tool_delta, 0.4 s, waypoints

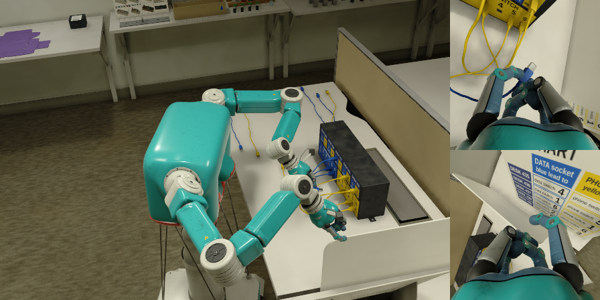R 278 990 951, 64 77 -10, -76 64 11, 0, tips 0 17 96, 19 0 123, 0 -16 69, -18 0 123. L 261 1142 1331, 61 77 -18, 74 -64 -21, 0, tips 0 -18 96, 12 0 121, 0 16 68, -12 0 121. Base. Camera 2014, -4 58 81, 100 7 0

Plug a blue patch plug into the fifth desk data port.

R500500500t500507489i500500500m500499507r500500500 L551532542503526465500t500494489i487500493m500501508r513500493 B500500500
